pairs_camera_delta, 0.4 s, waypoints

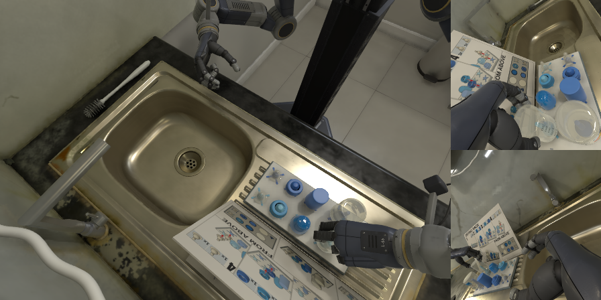R 0 -203 666, 68 73 -12, -73 63 -25, 60, tips 15 9 124, 24 84 125, 6 84 125, -9 40 66, -21 40 59. L 241 187 522, 4 41 91, 98 17 -12, 48, tips 14 -13 124, 24 -76 125, 6 -76 125, -10 -43 56, -22 -42 51. Base. Camera 835, -4 -41 -91

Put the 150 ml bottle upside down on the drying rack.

R: position x=+0 y=+0 z=+0 grip=+1 thumb thumb_x=+0 thumb_y=+0 thumb_z=+0 index index_x=+0 index_y=+0 index_z=+0 middle middle_x=+0 middle_y=+0 middle_z=+0 ring ring_x=+0 ring_y=+1 ring_z=-1 little little_x=+0 little_y=+0 little_z=-1 | L: position x=+0 y=+0 z=+0 grip=+9 thumb thumb_x=+0 thumb_y=+5 thumb_z=+0 index index_x=+0 index_y=-5 index_z=+0 middle middle_x=+0 middle_y=-5 middle_z=+0 ring ring_x=+0 ring_y=+0 ring_z=+0 little little_x=+1 little_y=+1 little_z=+1 | base forward=+0 left=+0 turn_left=+0.0
